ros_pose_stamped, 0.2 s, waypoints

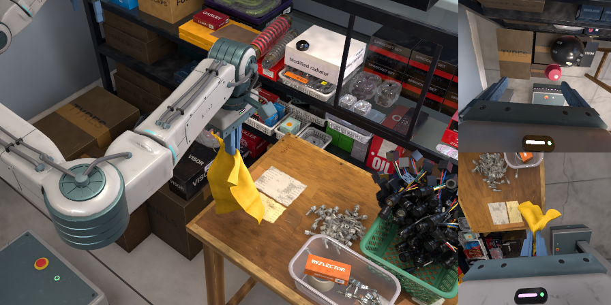R 453 -602 298, 0 0 -100, -100 0 0, 5. L 725 239 206, 0 0 -100, 0 -100 0, 110. Camera -96 -1052 977, 55 46 -70, 64 -77 -1
right_pose: {position: {x: 0.4534, y: -0.6016, z: 0.2977}, orientation: {x: -0.708, y: 0.706, z: -0.001, w: 0.002}}
right_gripper: {position: 0.0047}
left_pose: {position: {x: 0.7252, y: 0.2393, z: 0.2062}, orientation: {x: -1.000, y: 0.000, z: 0.000, w: 0.001}}
left_gripper: {position: 0.1100}

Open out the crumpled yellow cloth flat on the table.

right_pose: {position: {x: 0.4532, y: -0.6017, z: 0.2978}, orientation: {x: -0.709, y: 0.705, z: -0.001, w: 0.002}}
right_gripper: {position: 0.0001}
left_pose: {position: {x: 0.7254, y: 0.2390, z: 0.2061}, orientation: {x: -1.000, y: 0.000, z: 0.000, w: 0.001}}
